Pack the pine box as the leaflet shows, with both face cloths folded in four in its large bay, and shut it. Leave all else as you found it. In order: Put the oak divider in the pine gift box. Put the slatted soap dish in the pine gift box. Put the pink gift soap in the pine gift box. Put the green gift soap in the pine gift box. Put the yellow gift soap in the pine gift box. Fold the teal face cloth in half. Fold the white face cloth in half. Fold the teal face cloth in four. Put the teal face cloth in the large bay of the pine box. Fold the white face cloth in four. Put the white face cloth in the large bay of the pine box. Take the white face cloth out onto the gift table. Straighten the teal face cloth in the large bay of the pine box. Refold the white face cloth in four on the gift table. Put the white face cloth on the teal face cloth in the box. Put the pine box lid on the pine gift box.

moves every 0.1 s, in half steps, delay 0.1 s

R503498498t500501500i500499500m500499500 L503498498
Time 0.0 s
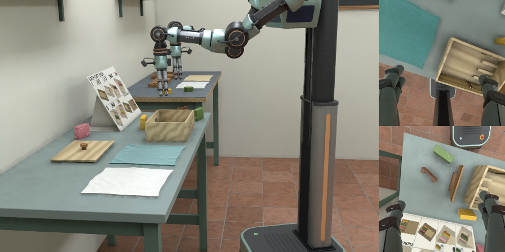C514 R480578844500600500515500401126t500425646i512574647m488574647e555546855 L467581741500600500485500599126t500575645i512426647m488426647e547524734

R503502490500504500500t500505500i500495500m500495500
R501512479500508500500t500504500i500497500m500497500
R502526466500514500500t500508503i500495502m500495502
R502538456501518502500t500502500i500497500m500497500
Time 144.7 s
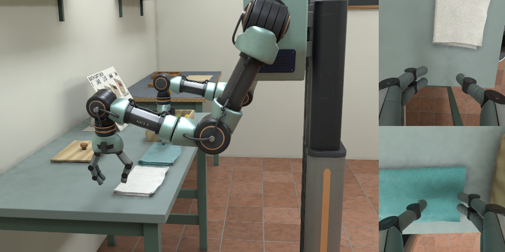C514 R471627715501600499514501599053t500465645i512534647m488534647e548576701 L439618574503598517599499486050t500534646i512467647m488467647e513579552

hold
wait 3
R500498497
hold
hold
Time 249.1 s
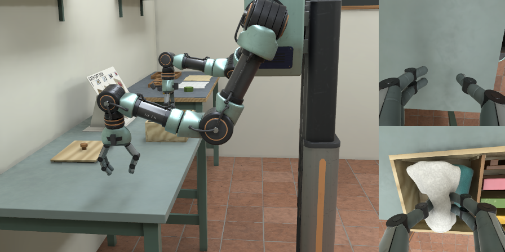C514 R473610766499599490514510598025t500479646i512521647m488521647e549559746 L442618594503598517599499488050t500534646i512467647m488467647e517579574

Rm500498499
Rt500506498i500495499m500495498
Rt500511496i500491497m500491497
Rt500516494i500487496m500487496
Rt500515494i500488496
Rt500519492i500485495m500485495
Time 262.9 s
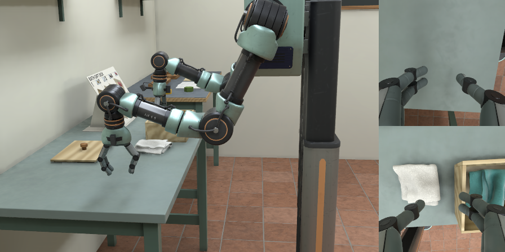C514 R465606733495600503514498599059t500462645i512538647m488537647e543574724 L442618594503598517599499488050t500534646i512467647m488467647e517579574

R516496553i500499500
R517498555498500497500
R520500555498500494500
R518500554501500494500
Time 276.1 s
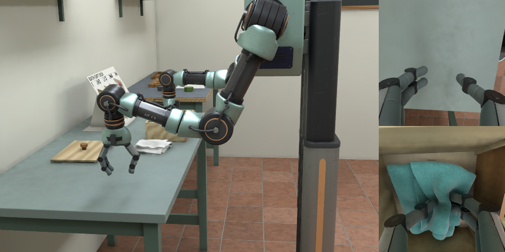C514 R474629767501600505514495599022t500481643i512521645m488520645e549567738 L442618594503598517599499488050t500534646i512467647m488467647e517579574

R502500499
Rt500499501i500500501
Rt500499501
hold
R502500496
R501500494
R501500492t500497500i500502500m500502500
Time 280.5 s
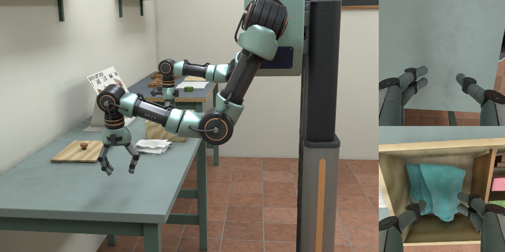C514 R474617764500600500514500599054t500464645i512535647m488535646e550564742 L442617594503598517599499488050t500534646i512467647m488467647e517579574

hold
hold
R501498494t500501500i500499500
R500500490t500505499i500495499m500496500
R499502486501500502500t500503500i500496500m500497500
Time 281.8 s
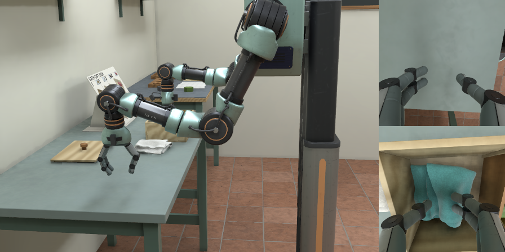C514 R473622760500600501514499599033t500475645i512524647m488525646e549567738 L442618594503598517599499488050t500534646i512467647m488467647e517579574

R500514497t500502500i500498500
R499514496503500500500t500505499i500495499m500495499
R501514494t500499501i500501500m500500501
R502516496t500499500i500501500m500500501
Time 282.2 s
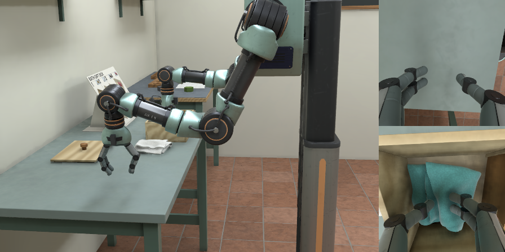C514 R472625760500600502514498599025t500479645i512520646m488521646e549568736 L442618594503598517599499488050t500534646i512467647m488467647e517579574

R502516499502500499500t500498501
R501510502
R502504506
R504502512m500500499
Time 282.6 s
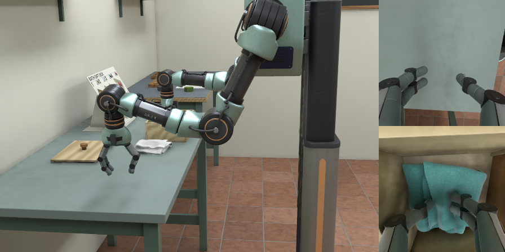C514 R472629760501600503514496599026t500478645i512521646m488521647e548569735 L442618594503598517599499488050t500534646i512467647m488467647e517579574

R504500515501500502500
R505500516
R505500516i500501501
R504498512m500501501
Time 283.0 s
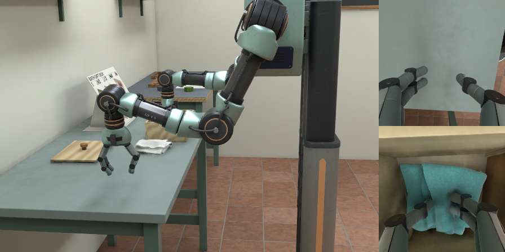C514 R473629763500600504514496599026t500477646i512521646m488520646e548568736 L442618594503598517599499488050t500534646i512467647m488467647e517579574

R502498506
Rm500502501
hold
hold
R503498500493500500500
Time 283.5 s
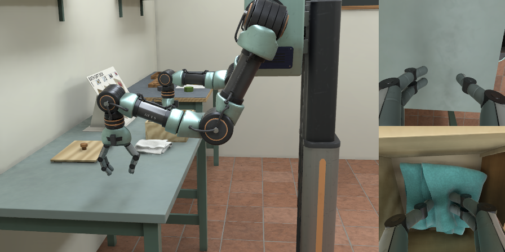C514 R473629765500600504514496599026t500477646i512521647m488521647e548567737 L442618594503598517599499488050t500534646i512467647m488467647e517579574

R502498503486500501500
R502498503486500501500i500501500
R502496503486502501500
R503496500484500502500
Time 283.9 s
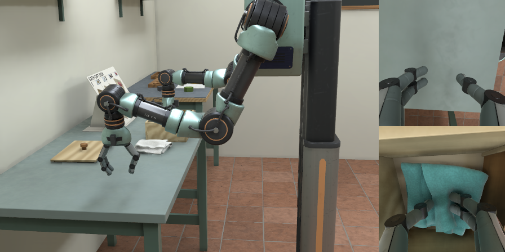C514 R473629765500600496514504599026t500478646i512521647m488521647e547566738 L442618594503598517599499488050t500534646i512467647m488467647e517579574

R503496500485500504500t500496500i500506500m500505500
R500496497490500503500i500506500m500506500
R500496493494500502500i500506500m500506500
R501498492497500500500t500494500i500510500m500510500
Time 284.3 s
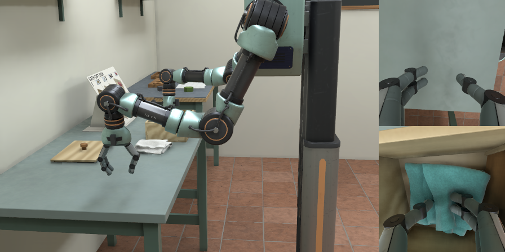C514 R473628765498599486514514598031t500475646i512523646m488524646e546564740 L442618594503598517599499488050t500534646i512467647m488467647e517579574

R503498490t500496500
R502498489504500499500t500494500i500511500m500511500
R503500490509500498500i500509500
R502504493512500499500m500507500
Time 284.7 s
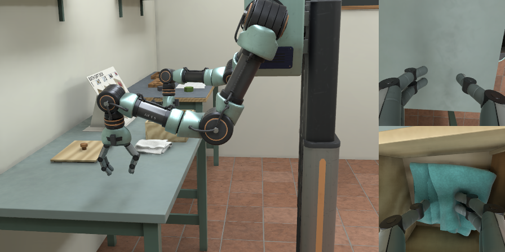C514 R473628763499599486514514598045t500470646i512532646m488532646e547564740 L442618594503598517599499488050t500534646i512467647m488467647e517579574

R501506494514500499500
R502506496516500498500m500502501
R502506496516500498500i500501501m500500501
R502506496516500498500i500500501m500499501
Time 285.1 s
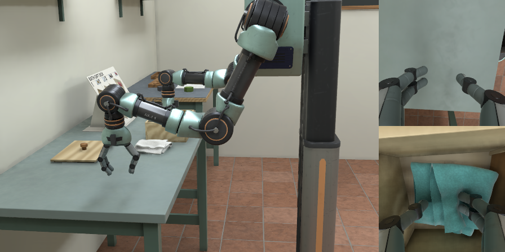C514 R473629763500600497514503599052t500467646i512536646m488537646e548567737 L442618594503598517599499488050t500534646i512467647m488467647e517579574

R500504497513500497500t500505499i500498500m500498500
Rt500511497i500493499m500493499
R502502499503500500500t500515496i500490498m500489498
Rt500510498i500491499m500491499
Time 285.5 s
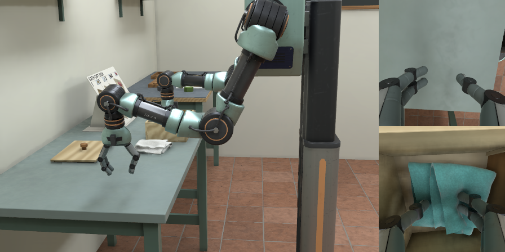C514 R473630762501600506514494599046t500471645i512535646m488535646e548569735 L442618594503598517599499488050t500534646i512467647m488467647e517579574

Rt500504500
Ri500497501
Rt500499502
Rt500498502i500499501m500499501
Rt500502500i500496500m500496500
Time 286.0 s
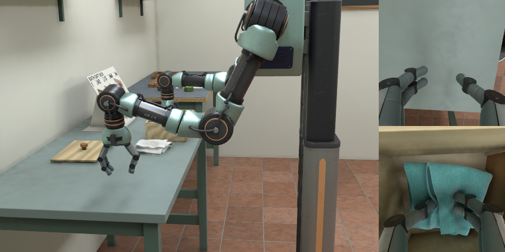C514 R473630763501600507514493599031t500479644i512527646m488527646e548569734 L442618594503598517599499488050t500534646i512467647m488467647e517579574

R502498499t500509497i500491499m500491499
R503498500t500516494i500486497m500486497
R502498503t500517493i500485496m500485496
R502496503t500514495i500487497m500487497
R502496503t500508498i500492498m500491498
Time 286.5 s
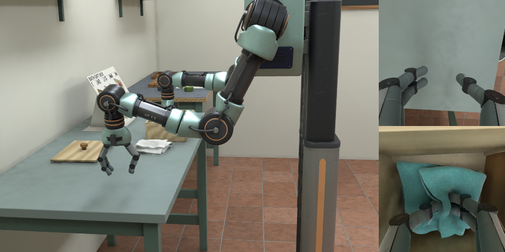C514 R473630763501600507514493599010t500491641i512517644m488518644e548569735 L442618594503598517599499488050t500534646i512467647m488467647e517579574

R502496503t500509497i500491498m500491498
R501496504t500508497i500492498
R501496504t500512495i500490497m500489497
R504496505i500490497
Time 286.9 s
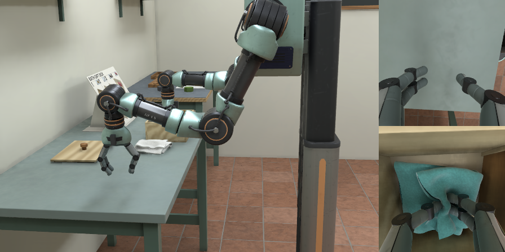C514 R473630764501600506514494599006t500492642i512515644m488516645e548568736 L442617594503598517599499488050t500534646i512467647m488467647e517579574

R504496505t500513494i500489496m500488496
R504498505t500513494i500488496
Rt500514494m500487496
hold
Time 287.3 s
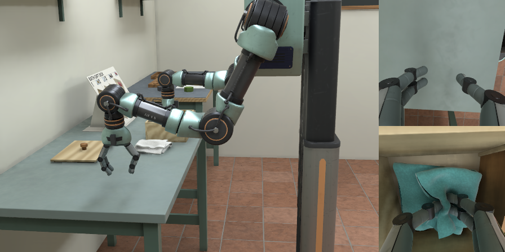C514 R473629765501600506514494599005t500492642i512514645m488515645e548568736 L442618594503598517599499488050t500534646i512467647m488467647e517579574

Rt500514493i500488495m500487495
R502496499t500515492i500487495m500486494
R503496500
hold
hold
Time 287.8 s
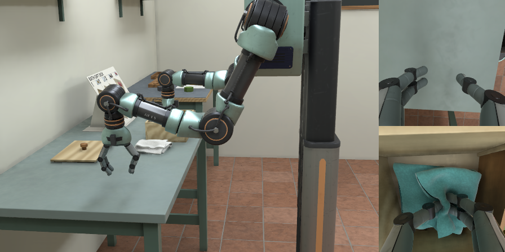C514 R473629766501600506514494599005t500493643i512514645m488515646e548568736 L442618594503598517599499488050t500534646i512467647m488467647e517579574

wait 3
R500494497
R499490498497500500500
R499484498496500501500
R500480497494500502500
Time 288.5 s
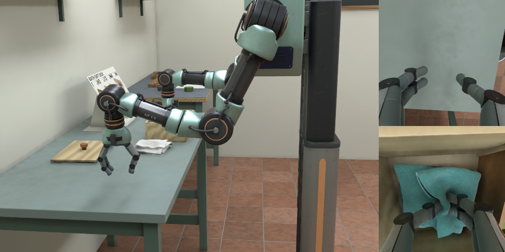C514 R473628766501600506514494599005t500493643i512514645m488515646e548567737 L442618594503598517599499488050t500534646i512467647m488467647e517579574

R500478497493500500500
R499480496493500500500m500486495
R498480494491500502500
R500480493491500502500
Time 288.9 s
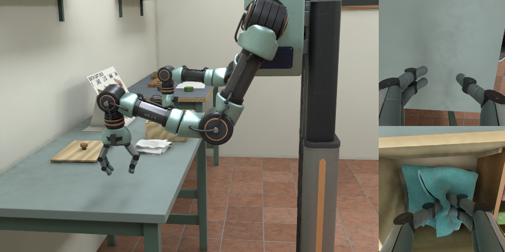C514 R473625765501600501514499599005t500493643i512514645m488515645e548566739 L442617594503598517599499488050t500534646i512467647m488467647e517579574

R501480492491500502500i500487495
R502482489491500502500
R500484487491500502500
R500488487490500503500
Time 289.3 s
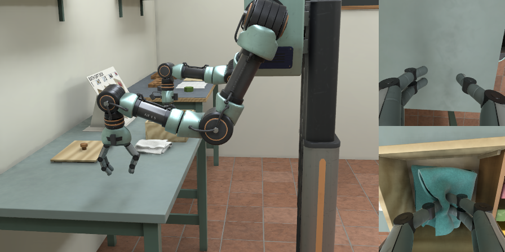C514 R472621764499600494514506599005t500492643i512514645m488514646e548564741 L442618594503598517599499488050t500534646i512467647m488467647e517579574

R500494487487500503500
R502500486486500501500t500516492
R500502487487500503500
R502504489487500503500
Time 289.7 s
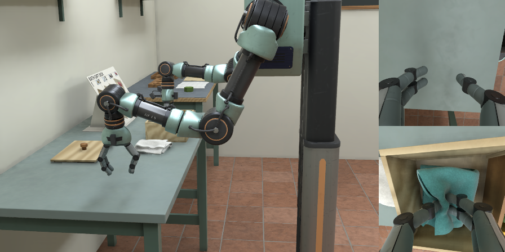C514 R472620761498599485514515598005t500492643i512513645m488514645e548563742 L442618594503598517599499488050t500534646i512467647m488467647e517579574

R502504489487500503500t500517491i500487495
R500502490487500503500m500486495
R498504491487500503500
R500508493487500503500
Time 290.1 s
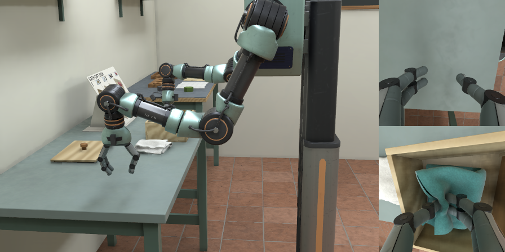C514 R472621759497597475514525596005t500492644i512513645m488514645e547562742 L442618594503598517599499488050t500534646i512467647m488467647e517579574

R502514493487500503500
R504514492488500501500
R504512495491500502500
R500508497494500502500
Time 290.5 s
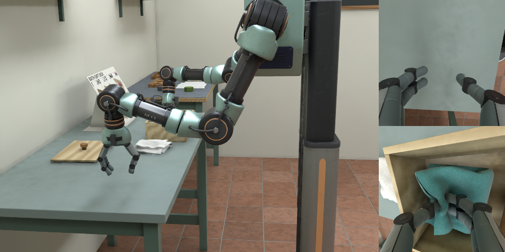C514 R472624757495594466513534593004t500491644i512512645m488513645e546562742 L442618594503598517599499488050t500534646i512467647m488467647e517579574

hold
hold
R503498498
hold
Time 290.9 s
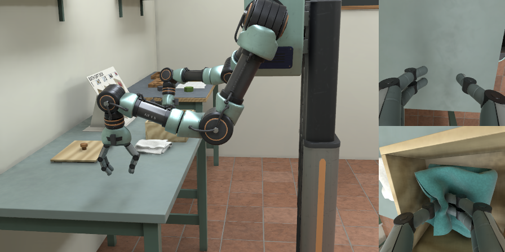C514 R471626757495593464513537592004t500491644i512512645m488513645e545562742 L442618594503598517599499488050t500534646i512467647m488467647e517579574

hold
hold
R503496500497500500500t500516492i500489496m500488496
R503496500493500500500t500507496i500495499m500494498
R501496502493500500500t500496500i500501501m500500501
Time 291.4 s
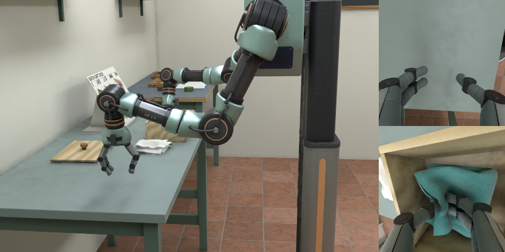C514 R472626757495593463513537592004t500491644i512512645m488513645e544562742 L442618594503598517599499488050t500534646i512467647m488467647e517579574

R500496500496500501500t500491501i500505502m500504501
R500496497496500501500t500490501i500506501m500506501
R503496498496500501500t500492501i500506501m500506501
R503494498496500501500t500493500i500505500m500506500
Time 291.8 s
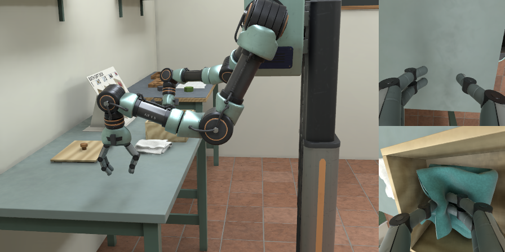C514 R471625758495591459513542590017t500483645i512516647m488516647e543561742 L442618594503598517599499488050t500534646i512467647m488467647e517579574

Rt500496500i500504500
R502496496498500501500t500497500i500504500m500504500
R504496495498500501500t500497500i500504500m500504500
R502494493497500500500t500497500i500505500m500504500
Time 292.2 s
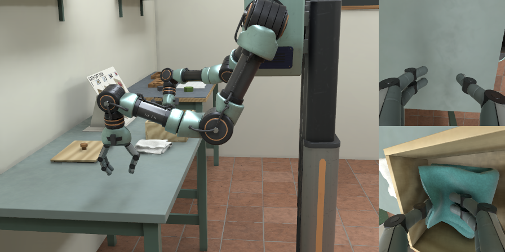C514 R471625757494590456513544589028t500476646i512521647m488522647e543560742 L442618594503598517599499488050t500534646i512467647m488467647e517579574

R502494493
Ri500502500
hold
hold
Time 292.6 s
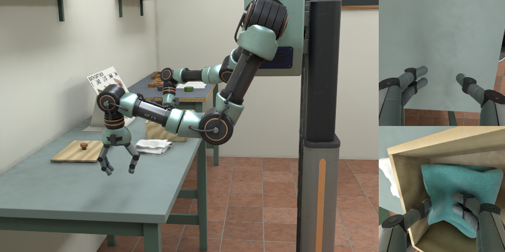C514 R472624757494589455513545588035t500473646i512526647m488526647e543560742 L442618594503598517599499488050t500534646i512467647m488467647e517579574

R502502499
R502506499500500503500t500499500i500501500m500501500
R502506499
R502504503t500498500i500502500m500502500
R501502504503500500500
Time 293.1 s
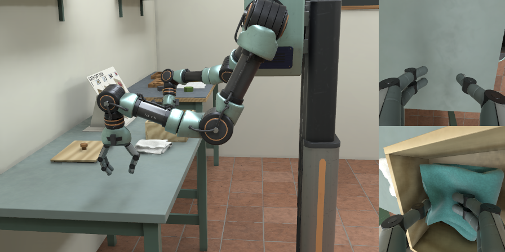C514 R472626757493589455512546588036t500473646i512526647m488526647e543561742 L442618594503598517599499488050t500534646i512467647m488467647e517579574

R502498503504500499500t500497500i500504500m500504500
R504498502504500499500i500505500m500505500
R502498503t500497500i500506500m500506500
R502498503503500500500i500506500m500506500
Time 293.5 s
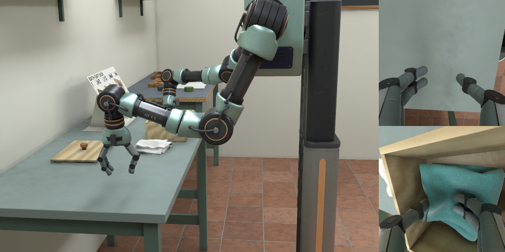C514 R472626758494590457512543589041t500470646i512528646m488528646e543561742 L442618594503598517599499488050t500534646i512467647m488467647e517579574

R502498503504500499500t500497500i500506500m500507500
R502498503504500499500i500506500
R502498503504500499500t500497499i500506500m500506500
Rt500498500
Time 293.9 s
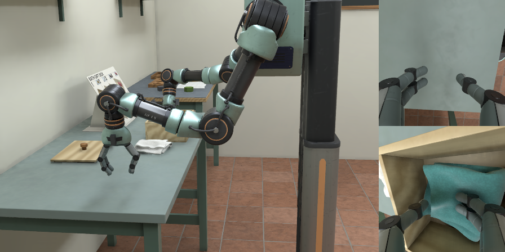C514 R472626759494591459512541590049t500467646i512533646m488533646e543561742 L442618594503598517599499488050t500534646i512467647m488467647e517579574

R503498500503500500500t500497500i500506501m500506501
R503498500504500499500t500498500
R502498503504500499500
hold
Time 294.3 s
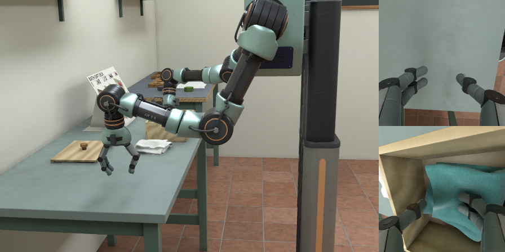C514 R472626760494592462513538591055t500464646i512536647m488536647e543561742 L442618594503598517599499488050t500534646i512467647m488467647e517579574

Ri500502500m500502500
hold
Ri500501500
Rm500501500
Ri500501500
hold
R503490498504500499500i500501500m500501500
R505480496509500498500i500500501
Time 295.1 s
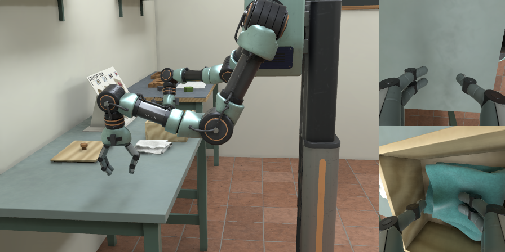C514 R472626760495593463513538592056t500464645i512536647m488536647e543561742 L442618594503598517599499488050t500534646i512467647m488467647e517579574

R503468498512500499500i500499500m500500501
R503460498513500497500m500499500
R503460498516500498500m500498500
R504462495518500497500m500499500
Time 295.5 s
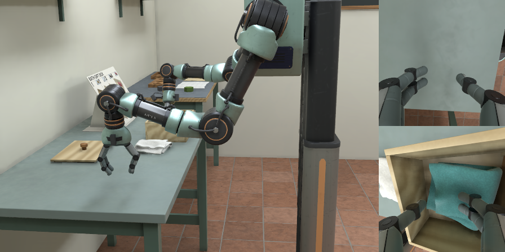C514 R472620760496596471513530595056t500464645i512536647m488537647e547561744 L442617594503598517599499488050t500534646i512467647m488467647e517579574

R503464498518500497500i500499500m500498500
R502464499516500498500t500501500m500499500
R500468497516500498500t500504500i500497500m500497500
R502470496516502498500t500501500i500499500m500499500
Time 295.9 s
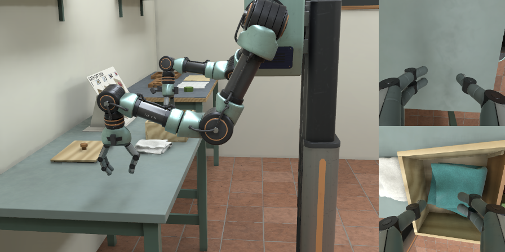C514 R472613760498599483514517598054t500464645i512535647m488535647e549560745 L442618594503598517599499488050t500534646i512467647m488467647e517579574

R502478496512500499500
R502486499509500498500
R502492499
hold
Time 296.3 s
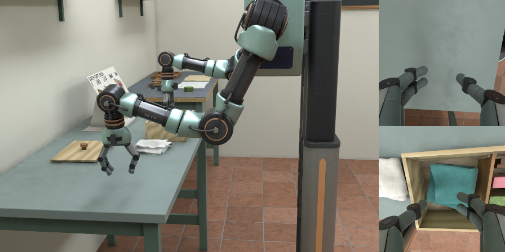C514 R472609760499600493514507599052t500465645i512534647m488534647e549561744 L442618594503598517599499488050t500534646i512467647m488467647e517579574

hold
hold
R499494486503500500500
R494490472504498502500t500501500i500499500m500499500
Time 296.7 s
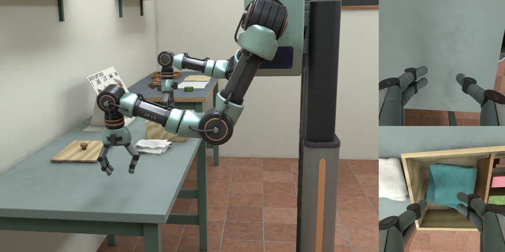C514 R472608760499600493515507599052t500465645i512534647m488534647e549561744 L442618594503598517599499488050t500534646i512467647m488467647e517579574

R488486458505498504500
R484486449505500504500
R486490445507500502500
R486494445
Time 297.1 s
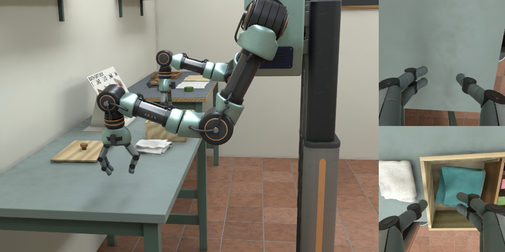C514 R469606751497600497514503599051t500466645i512534647m488533647e548564740 L442618594503598517599499488050t500534646i512467647m488467647e517579574

R488498444504500502500
R486500445
R487502447501500502500
R486504445
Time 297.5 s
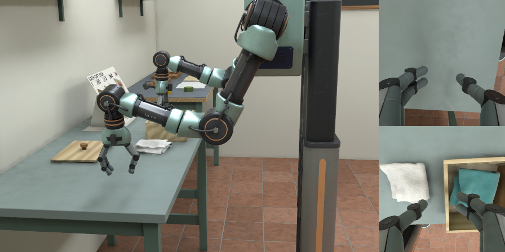C514 R466606740496600500514501599051t500466645i512533647m488533647e545570732 L442618594503598517599499488050t500534646i512467647m488467647e517579574

R486506445501500502500
R486508448
R484512449
R484516452502500499500
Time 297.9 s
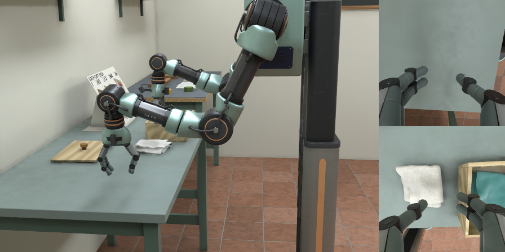C514 R462608729495600501514500599051t500466645i512533647m488533647e541575721 L442618594503598517599499488050t500534646i512467647m488467647e517579574

R486524458499500496500
R489532466498500494500
R491542474501500494500
R492546483499500496500
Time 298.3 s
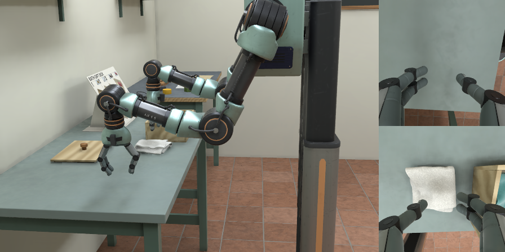C514 R459615720499600500514500599051t500466645i512533647m488533647e536578710 L442618594503598517599499488050t500534646i512467647m488467647e517579574

R497550492
R502550499
R503542500
R500526500
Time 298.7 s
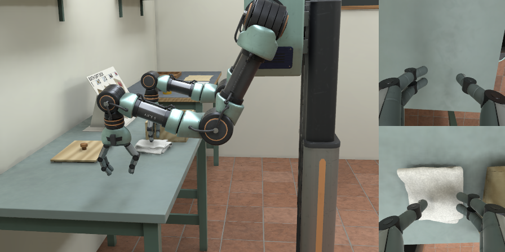C514 R458626719500600500514500599051t500466645i512533647m488533647e536578706 L442618594503598517599499488050t500534646i512467647m488467647e517579574

R500512500
hold
hold
R503498500
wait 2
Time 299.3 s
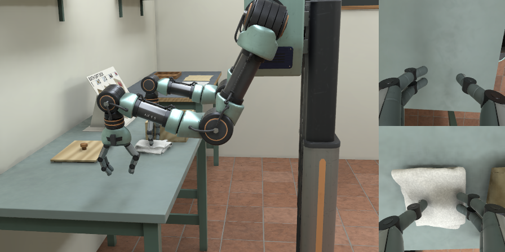C514 R458629719500600500514500599051t500466645i512533647m488533647e536579706 L442618594503598517599499488050t500534646i512467647m488467647e517579574

R501500502
hold
hold
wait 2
R502502499
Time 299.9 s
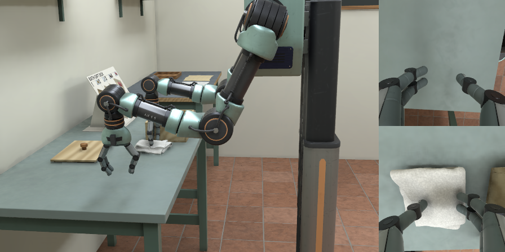C514 R458629719500600500514500599051t500466645i512533647m488533647e536579706 L442618594503598517599499488050t500534646i512467647m488467647e517579574

R502508499
R503508500
R503508500
R504508499
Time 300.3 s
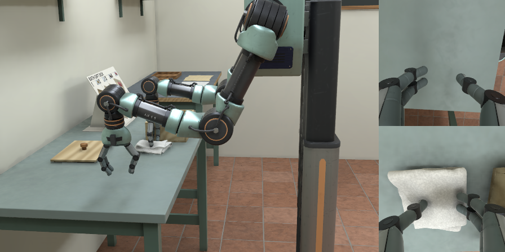C514 R458630719500600500514500599050t500466645i512533647m488533647e536579706 L442618594503598517599499488050t500534646i512467647m488467647e517579574

R503508498
R502506499
R502506499t500499500
hold
